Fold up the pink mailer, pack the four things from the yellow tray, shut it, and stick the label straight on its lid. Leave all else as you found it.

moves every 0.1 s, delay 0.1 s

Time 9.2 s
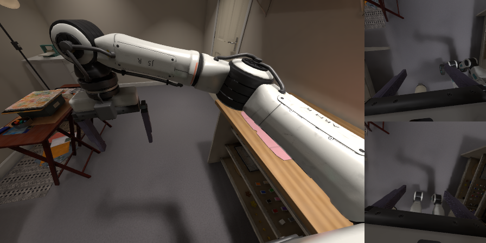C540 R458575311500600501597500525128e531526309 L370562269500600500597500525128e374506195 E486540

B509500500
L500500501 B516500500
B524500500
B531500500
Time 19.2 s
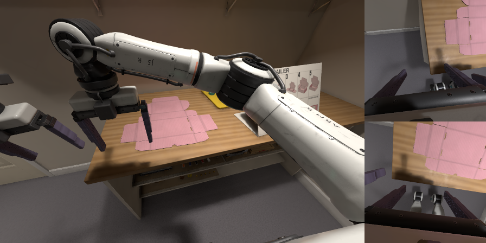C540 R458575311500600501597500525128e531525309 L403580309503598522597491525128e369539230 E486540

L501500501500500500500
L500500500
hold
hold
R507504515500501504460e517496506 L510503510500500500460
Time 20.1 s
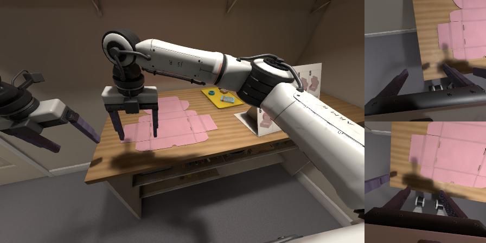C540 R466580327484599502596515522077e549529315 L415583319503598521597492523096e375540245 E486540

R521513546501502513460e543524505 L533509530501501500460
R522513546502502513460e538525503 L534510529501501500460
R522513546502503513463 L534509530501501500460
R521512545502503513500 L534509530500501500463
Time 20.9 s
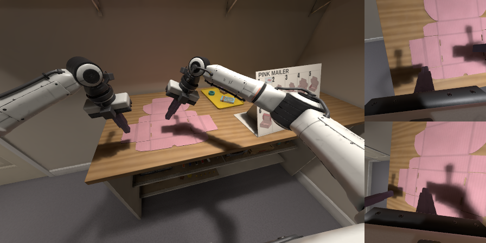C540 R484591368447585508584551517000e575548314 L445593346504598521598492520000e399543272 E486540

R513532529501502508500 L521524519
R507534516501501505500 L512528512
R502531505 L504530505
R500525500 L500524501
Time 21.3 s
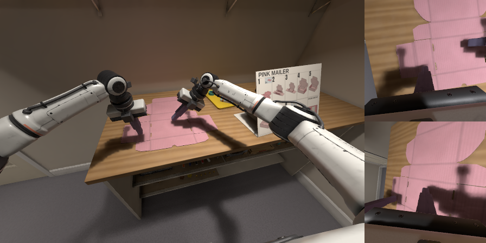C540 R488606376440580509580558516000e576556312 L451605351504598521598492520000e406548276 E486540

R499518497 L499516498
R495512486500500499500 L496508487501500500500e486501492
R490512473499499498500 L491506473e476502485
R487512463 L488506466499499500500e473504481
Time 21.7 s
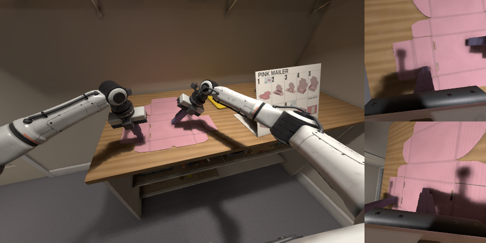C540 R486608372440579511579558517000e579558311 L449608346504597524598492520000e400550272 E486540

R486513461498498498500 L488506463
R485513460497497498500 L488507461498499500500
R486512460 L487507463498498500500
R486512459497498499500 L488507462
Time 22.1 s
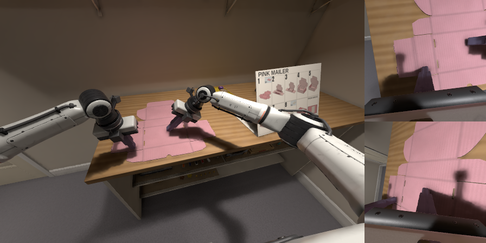C540 R481607357439579511579558519000e584559310 L445607331503597524597492522000e389550263 E486540

R486513461497497498500 L489506463498499500500
R487512463 L489506466498499499500
R489512468496497498500 L491504471
R494515481 L496492480498499500500
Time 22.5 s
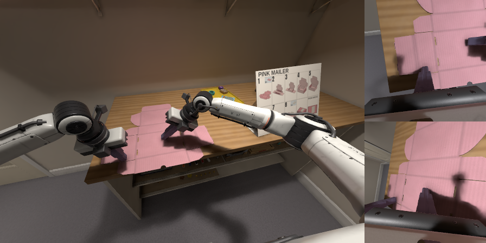C540 R476607344439579510579558520000e586560309 L440607316503597523597491523000e381551253 E486540

R498517492 L503480488499499501500
R499517494 L516480484502500503500
L528492473503500504500e508495512
L532499469504499504500e512497516
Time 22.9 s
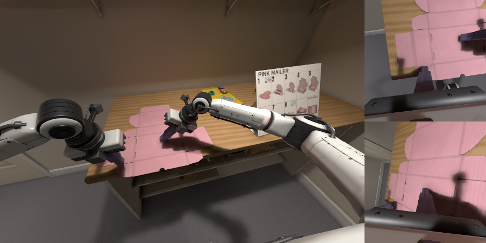C540 R476608344439579509578559520000e585561309 L447601308499596527597494523000e382548256 E486540

L533501469505499505500
L534504469505500505500
L534507472505500504500e531493531
L529520483503500503500e532497527
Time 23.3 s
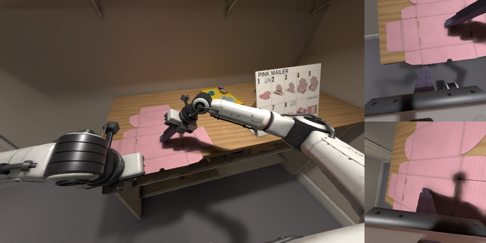C540 R476608344439579509578559520000e585561309 L463602295492593535597499524000e393547268 E486540

L523531494501500502500e526513518
L515532501500500500500e516518508
L508525504e507513502
L503514503
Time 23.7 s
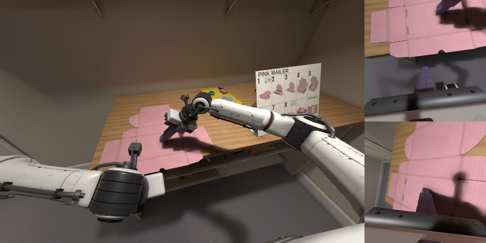C540 R476607344439579509578559520000e585561309 L470616294490593536597501524000e402553273 E486540

hold
L500501501
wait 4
L499500502
hold
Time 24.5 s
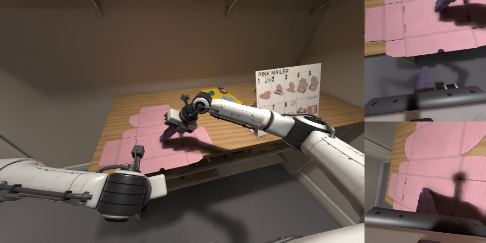C540 R476607344439579509578559520000e585561309 L470616294490593536597501524000e402553273 E486540

hold
L500501501
hold
L500501507
L500501518500501500500
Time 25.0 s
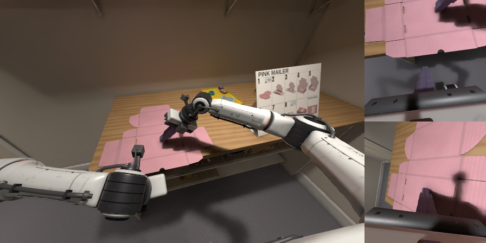C540 R476607344439579509578559520000e585561309 L470616295490593536597501524000e402553273 E486540

L500498525
L500494525500501500500
L500487520
L500477513
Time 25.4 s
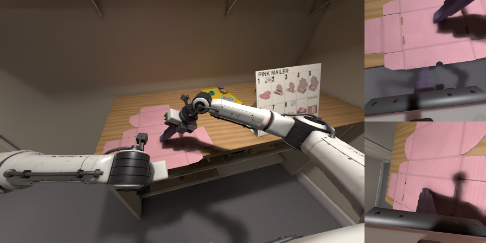C540 R476607345439579509578559520000e585561309 L471612304491593535597501522000e402551274 E486540

L498470514500500497500
R500517494 L498470519497501494500
L496475523495501491500e484486491
L495481526493500488500e483492489
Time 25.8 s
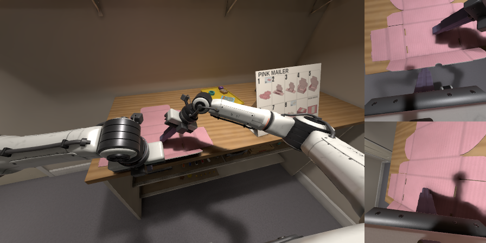C540 R476607344439578509578559520000e586561309 L470601310499595530598494521000e398545272 E486540

L493488529492501487500
L492495530491502486500
R499518494 L491502529491501487500
L492509527492501488500
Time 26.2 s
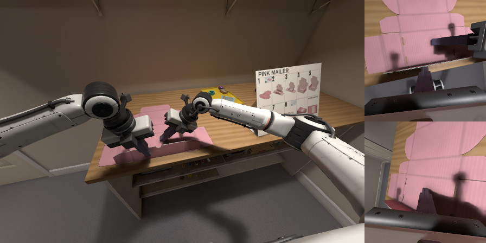C540 R476607345439578509578559520000e586560309 L467598322519597516595478521000e394546268 E486540

L494514522494502491500
L496516516496502494500
L497517512497501497500
L496521513
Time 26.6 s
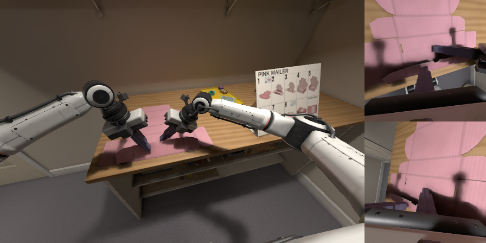C540 R476607345439579509578559521000e585561310 L466601327530595506593469520000e395550269 E486540

R500518494 L497523512
L497521511
hold
hold
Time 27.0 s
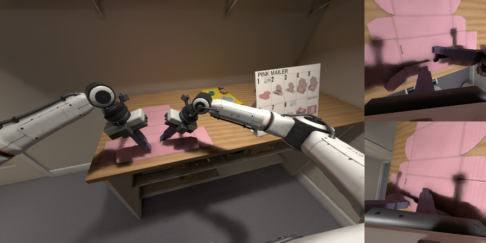C540 R476607345439578510578559521000e585561310 L466602329531595506593469520000e396551270 E486540

hold
hold
hold
hold
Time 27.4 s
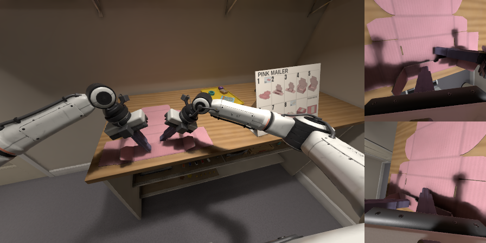C540 R476607345438578509578559520000e586561309 L465604329530595506593469520000e396552269 E486540

R499518494 L498511505
hold
hold
L498511505
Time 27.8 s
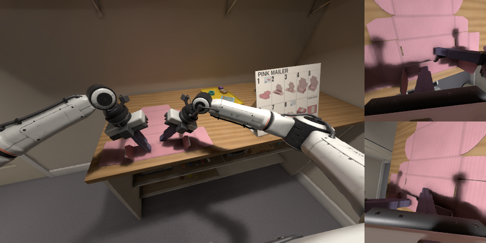C540 R476607345439578509578559520000e585561309 L465604329530595507593469520000e396552269 E486540

L498512505
L498514505
hold
L498511504
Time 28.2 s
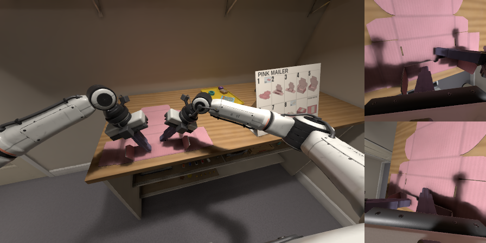C540 R476607345439578509578559520000e585561309 L465604329530595507593469520000e396552269 E486540

L500500498502498502500
L502488490505498505500
L503483480507498509500
L503487473509497512500
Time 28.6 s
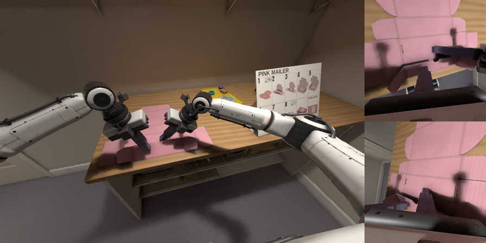C540 R476607344439578509578559520000e585560309 L466599324522596515595475521000e394548268 E486540

L497497468507497510500e490490493
L490505465503499505500e484495486
L487508469498500500500
L489509476495501496500
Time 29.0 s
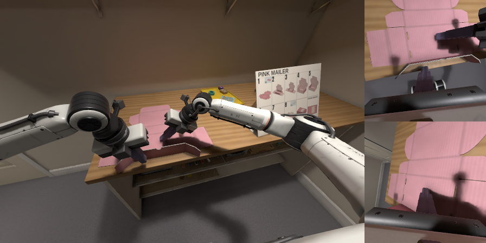C540 R476608345439579509578559520000e585561309 L464600309513597522596482522000e388547263 E486540

L494506487
hold
hold
L499501501
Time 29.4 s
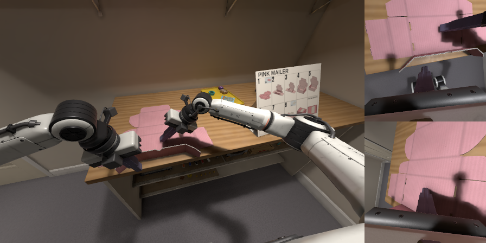C540 R476608344439579509578559520000e585561309 L462601306516597519596480521000e385548260 E486540

L496502500499500499500
L484504494498500496500
L471505490497500494500
L464505499497500496500
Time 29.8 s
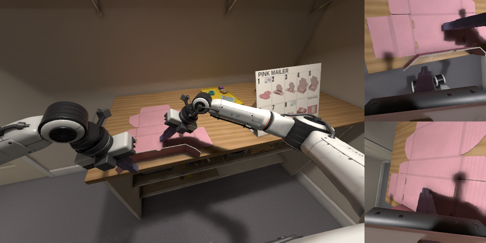C540 R476608345439579509578559520000e586561309 L453602303522596516594475522000e379549252 E486540

L463504512497501498500
R500517494 L468503524497501499500
R499517494 L474502532
L487504537498500500500
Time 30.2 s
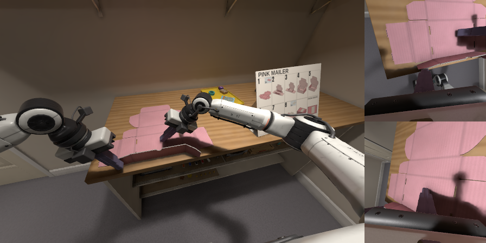C540 R476608344439579509578559520000e586561309 L441603312523596512594474522000e377549248 E486540

L501507538496501499500
L515509535495501499500e526500535
L526509528494501499500e530500535
L533507517495501499500e529501530
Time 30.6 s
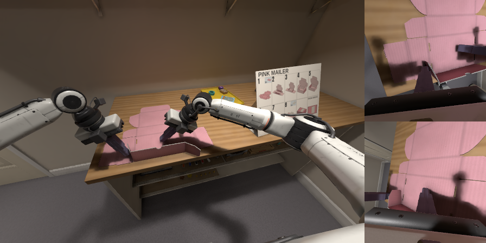C540 R476608344439579509578559520000e585561309 L447606327526597504594474522000e388550262 E486540

L536505506496501500500
L531502497498501500500
L522501493
L511501495
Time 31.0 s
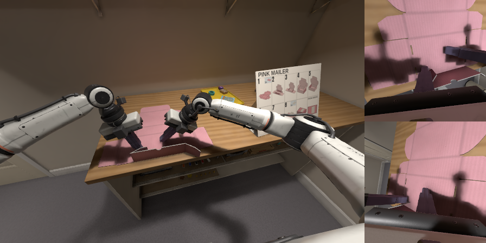C540 R476608344439579509578559520000e585561309 L460607326526597499594475522000e396550269 E486540

L501501499
L487501506
L472501511501499500500
L460499512502499504500
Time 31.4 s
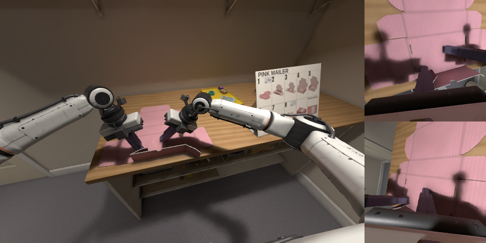C540 R476608344439579509578559520000e585561309 L455607328526597500594475522000e394550267 E486540

L455496513503499508500
L460495524502499509500
L467496536500499508500
L476497542499500507500e528486523
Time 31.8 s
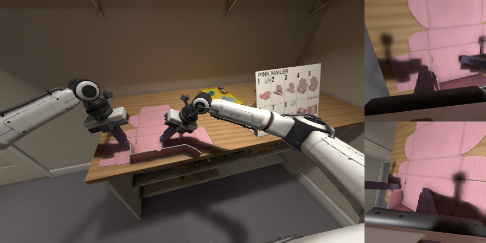C540 R476608344439579509578559520000e585561309 L438604338514599503596485523000e395546269 E486540

L481498542499500506500e534485524
L486499536500500504500
L490500526500500503500
L495500515
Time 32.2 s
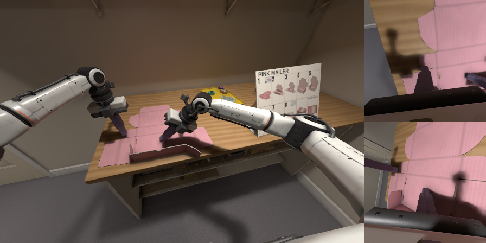C540 R476607344439579509578559520000e585561309 L431603353508600501597492523000e409541279 E486540

hold
L500501502501500501500
hold
hold
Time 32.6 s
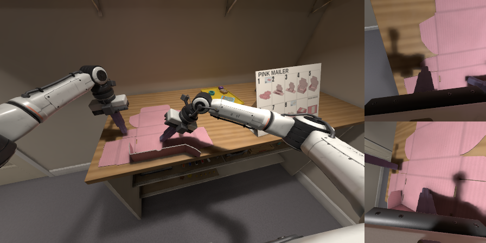C540 R476607344439579509578559520000e585561309 L431603354507600502597493523000e411541279 E486540

hold
hold
L500502501
L500503501
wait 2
